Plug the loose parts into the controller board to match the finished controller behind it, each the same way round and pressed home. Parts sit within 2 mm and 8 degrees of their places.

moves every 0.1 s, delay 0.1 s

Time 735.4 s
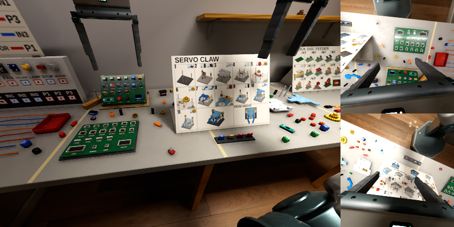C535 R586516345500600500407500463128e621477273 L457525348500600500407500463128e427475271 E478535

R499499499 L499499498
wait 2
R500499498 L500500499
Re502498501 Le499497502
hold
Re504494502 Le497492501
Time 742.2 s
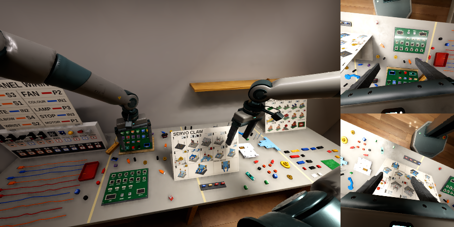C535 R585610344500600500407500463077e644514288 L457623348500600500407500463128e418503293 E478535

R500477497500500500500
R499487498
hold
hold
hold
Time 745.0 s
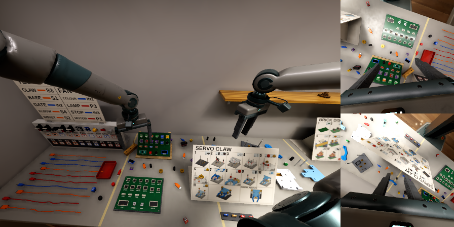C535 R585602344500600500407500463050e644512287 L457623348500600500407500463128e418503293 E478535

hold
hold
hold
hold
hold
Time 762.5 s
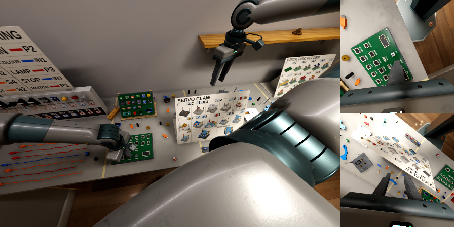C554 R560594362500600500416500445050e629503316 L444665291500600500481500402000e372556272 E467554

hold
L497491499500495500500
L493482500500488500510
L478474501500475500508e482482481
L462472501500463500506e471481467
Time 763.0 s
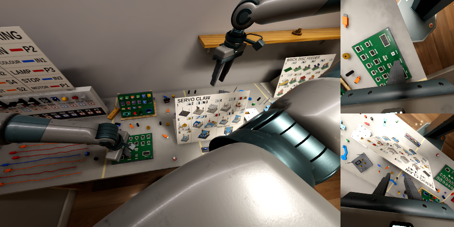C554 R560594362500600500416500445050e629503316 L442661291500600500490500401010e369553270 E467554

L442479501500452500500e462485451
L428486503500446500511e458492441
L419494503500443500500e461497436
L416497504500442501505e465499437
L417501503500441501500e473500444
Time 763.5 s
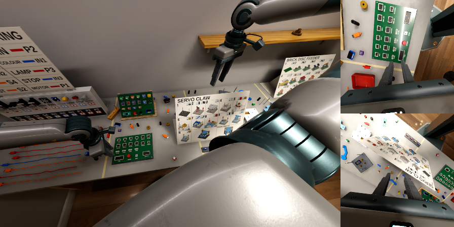C554 R560594362500600500416500445050e629503317 L415654293501600500560499420032e352549245 E467554

L418502504500441501500
L425509503500443501500
L434515502500448501500
L454520501500459501500
L473520500501472501500
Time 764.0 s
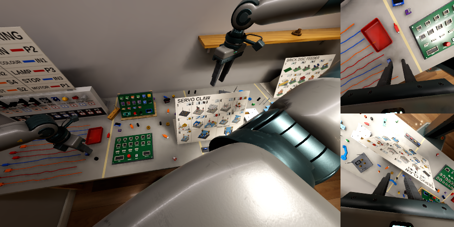C554 R560594362500600500416500445050e629503317 L383658295501600499600499492032e346553228 E467554

L490514500501485501500
hold
hold
hold
hold
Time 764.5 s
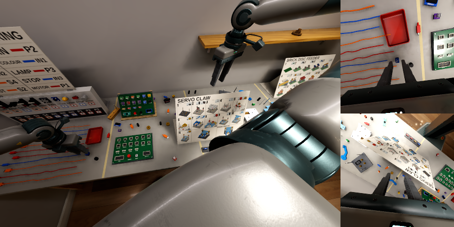C554 R560594362500600500416500445050e629503317 L379662295500600500599500511032e346555227 E467554

L500500499500500500500
hold
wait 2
L500505499e501500504
L500512500500501500500
L499521500
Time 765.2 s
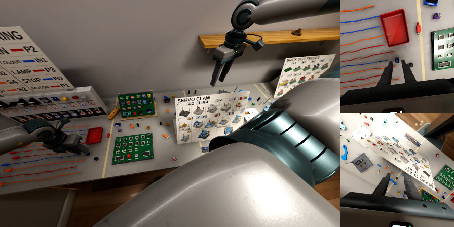C554 R560594362500600500416500445050e629503317 L379664295500600500599500510032e346555228 E467554

L499525500
L500522499500501500500
L500515500
hold
L500502499501500500500
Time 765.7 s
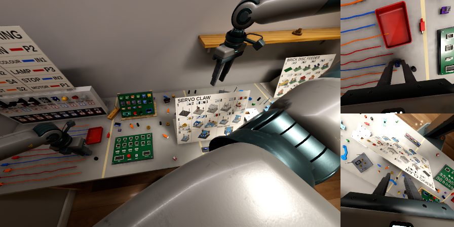C554 R560594362500600500416500445050e630503317 L379672296500600499600500509032e347560230 E467554

hold
L500500499501500500468
hold
L500500499500500500500
hold
hold
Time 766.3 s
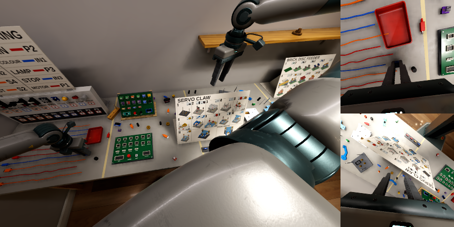C554 R560594362500600500416500445050e629503317 L379672296500600500600500509014e347560230 E467554

hold
L500492499
L500482499500501500500
L503468500500505500500
L509458502500511500500e499476501
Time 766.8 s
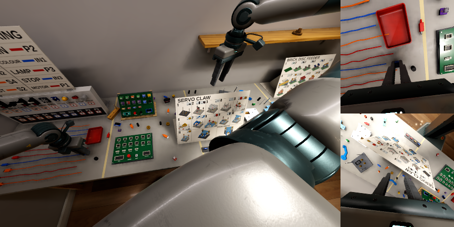C554 R560594362500600500416500445050e630503317 L379667296500600500600500508014e346558229 E467554

L526458507500520500500e503474513
L544463514500528500500e509477529
L562474519499534500500e518485547
L572483523499537500500e524493557
L577491524499538500500e530498562
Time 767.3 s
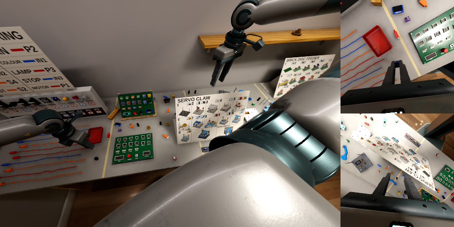C554 R560594362500600500416500445050e629503317 L398654302499600500595501468014e351549242 E467554

L579495525500537499500e536501564
L579498524500537499500e542502565
L579499524500537499500e546503563
L579501524500537499500e550505560
L578505524501537499500e555510557
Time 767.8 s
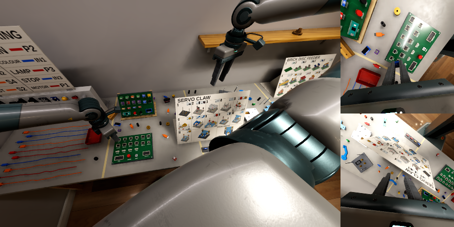C554 R560594362500600500416500445050e629503317 L432652313499600499563500422014e369549269 E467554

L574510523501537499500e555513551
L565515520501536499500e552515543
L546519514501530499500
L527519507501522499500
L511514502501512500500
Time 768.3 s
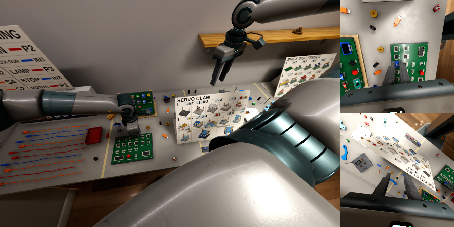C554 R560593361500600500416500445050e628502316 L456658321500600499518500402014e388554286 E467554

hold
L500501499500501500500
hold
hold
hold
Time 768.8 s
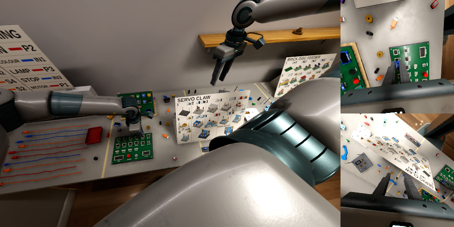C554 R560593362500600500416500445050e629503316 L457660321500600500514500401014e389556287 E467554

hold
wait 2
L500505499
L499510499
L499515499
L499515500
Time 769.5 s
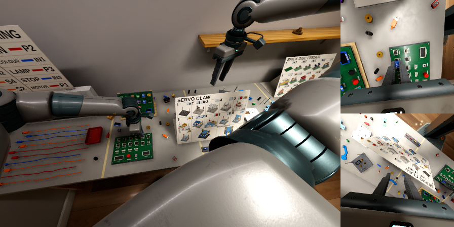C554 R560593362500600500416500445050e629503316 L457662321500600499514500401014e390558287 E467554

L499512500
L499509499
L500508499
L500508499
L500508499
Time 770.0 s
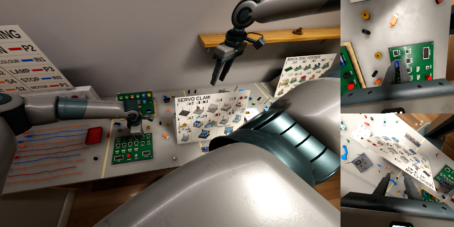C554 R560593362500600500416500445050e629503316 L457667322500600500514500401014e390561287 E467554

L499508499
L499510499
L499512499
hold
hold
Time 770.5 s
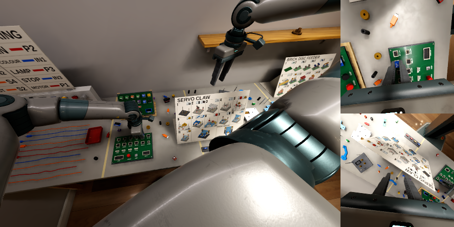C554 R560593362500600500416500445050e628503317 L457668323500600500514500401015e390562288 E467554

L499512498
hold
hold
L499506498
L499502498
L499501498
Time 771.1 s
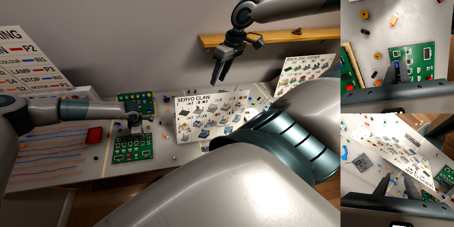C554 R560593362500600500416500445050e628503317 L457668322500600500514500401014e390562287 E467554

hold
hold
L499501499500500500510
L499502499500500500507
hold
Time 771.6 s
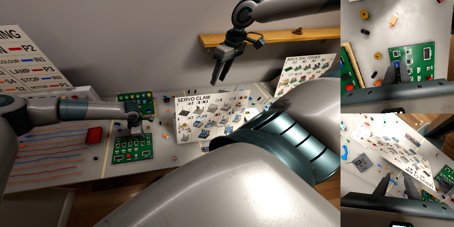C554 R560593362500600500416500445050e629503316 L457669322500600500514500401024e390562287 E467554

hold
hold
hold
hold
L500491499
L499482498
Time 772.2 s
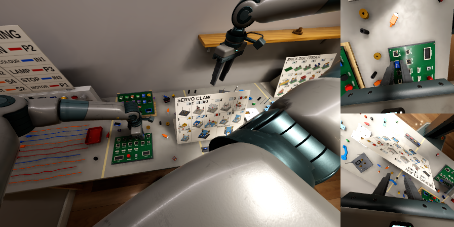C554 R560593362500600500416500445050e629502316 L457669322500600500514500401021e390562287 E467554

L495469496
L487462492500500500504
L470463483e471468481
L453471474500500500504
L437482465
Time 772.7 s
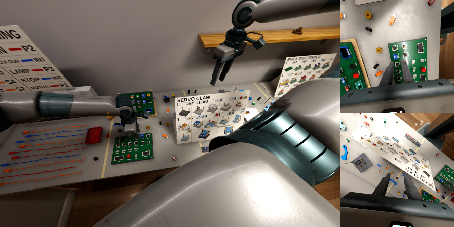C554 R560593361500600500416500445050e629503316 L448655317500600500514500401030e381551281 E467554

L430491461500500500503
L426496459e445489440
L426499459e451490438
L426501460e455489435
L427505460
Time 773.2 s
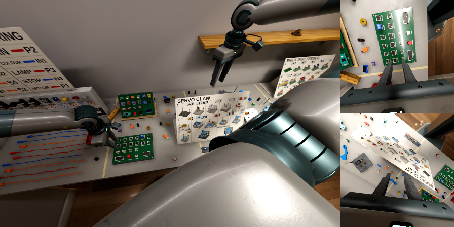C554 R560594362500600500416500445050e629503317 L418654301500600501514501401033e358546255 E467554

L431509462
L439515466
L457520475
L474521485
L490515494
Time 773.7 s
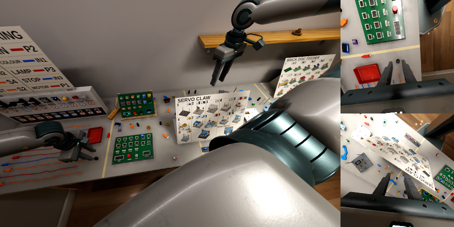C554 R560594362500600500416500445050e630503317 L395660289500600501514500401033e348549233 E467554

hold
hold
hold
hold
hold
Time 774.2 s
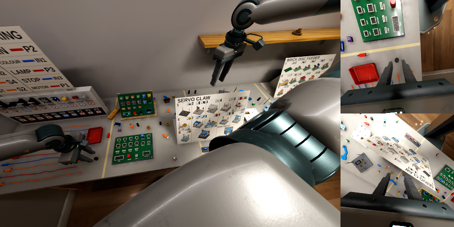C554 R560594362500600500416500445050e629503317 L394662288500600500514500401033e347550233 E467554

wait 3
L499507500
L499514500e501520500
L499523500
L500526499
L499522499
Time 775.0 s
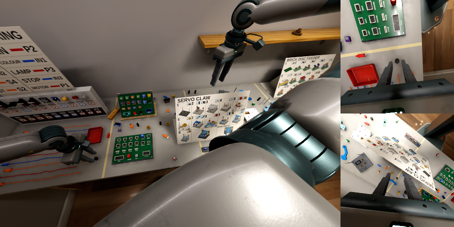C554 R560594362500600500416500445050e629503317 L393667289500600500514500401033e348557233 E467554

L500515499
L500507499
L500503499
hold
L500499499500500500467
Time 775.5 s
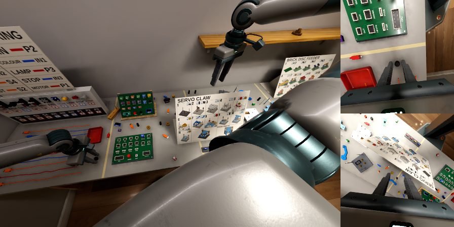C554 R560594362500600500416500445050e629503317 L393673289500600500514500401033e348559234 E467554

L500499499
hold
hold
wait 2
L500493499
L500484499
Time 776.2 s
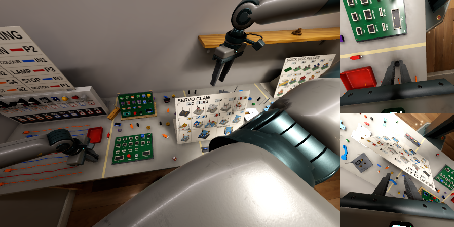C554 R560594362500600500416500445050e629503317 L394673289500600500514500401017e348559234 E467554

L501469499
L505458499500501500500
L516455500500503500500e500473504
L531460500499504500500e505475516
L550470502499506500500
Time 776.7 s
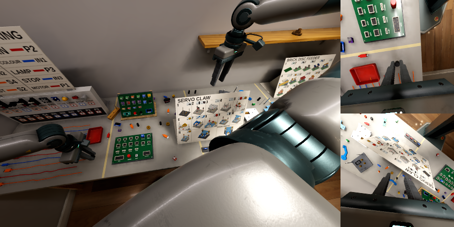C554 R560594362500600500416500445050e630503317 L397658289500600501512501401017e348550234 E467554

L565480503499507500500
L574489504500508500500
L578496503500508499500e533507563
L578499503500508499500
L577503503500508499500
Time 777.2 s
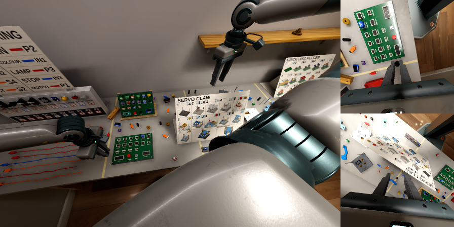C554 R560594362500600500416500445050e629503317 L425652291499600500501500400017e359550257 E467554

L570509503500507499500
L559514502500507499500
L540518501500505499500
L522518500
L508514499501502500500
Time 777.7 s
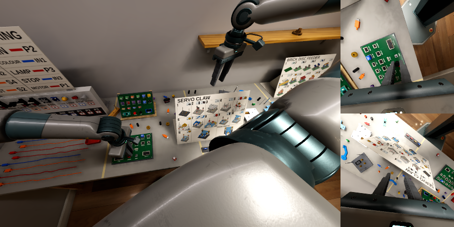C554 R560594362500600500416500445050e629503316 L451657292499600499492499400017e374559275 E467554

hold
hold
hold
hold
hold
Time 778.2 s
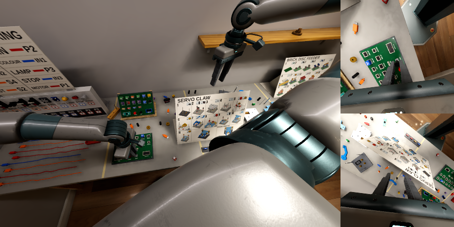C554 R560594362500600500416500445050e629503317 L452660292499600500490500400017e375561275 E467554

hold
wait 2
L499504499e502502501
L499510499e500505500
L499515499e501509500
L499515499e501509500
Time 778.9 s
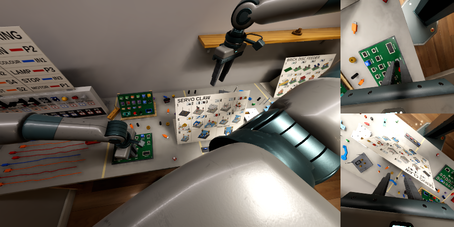C554 R560594362500600500416500445050e629503317 L452663292499600500490500400017e376562275 E467554

L500512499
L500509499
L500508499
L500507499
hold
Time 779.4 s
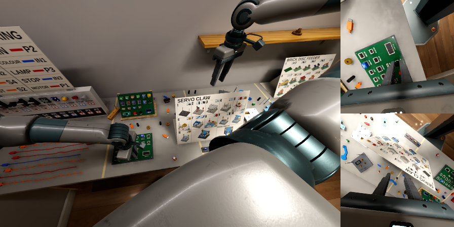C554 R560594362500600500416500445050e629503317 L452667293499600500490500400017e376566275 E467554

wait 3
L500502499
L499504499
L499506499
L499509499
L499511499
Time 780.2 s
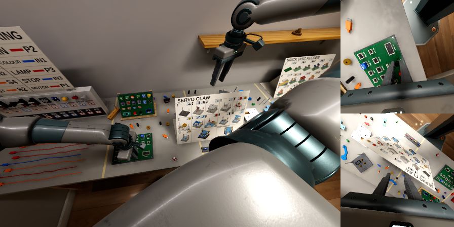C554 R560594362500600500416500445050e629503317 L452668293499600500490500400017e376567276 E467554

L499511499
hold
hold
hold
L499502499
L499499499
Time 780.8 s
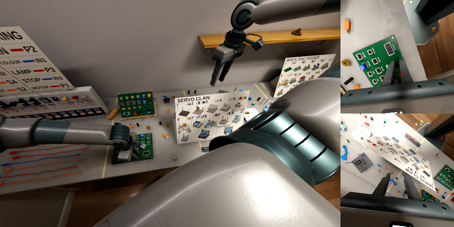C554 R560594362500600500416500445050e629503317 L452670293499600500490500401017e376567276 E467554

L499498499
hold
hold
L499499499500499500510
L499499499500499500507
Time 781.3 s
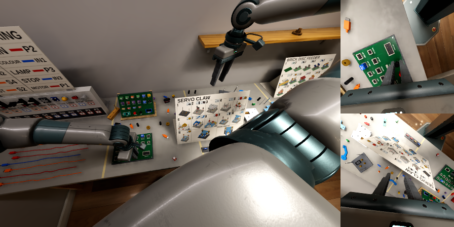C554 R560594362500600500416500445050e629503317 L452669293500600500490500400021e376567275 E467554

hold
L500500499
hold
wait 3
L500492498
L499483499
